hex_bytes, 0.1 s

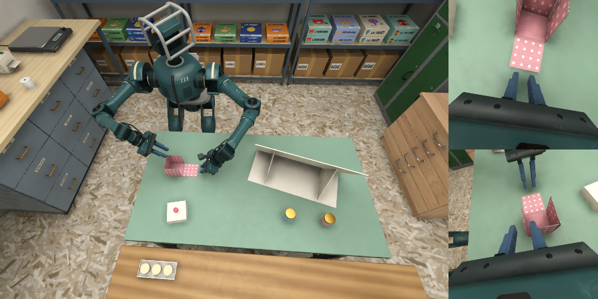R -312 843 532, 70 71 -6, -6 -3 -100, 28. L -133 920 478, -58 81 4, 6 -1 100, 20. Base. Camera 1805, -2 84 54, 100 3 0

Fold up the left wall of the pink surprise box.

7F080A8828218167FBC73800800800800800800D0D800800800
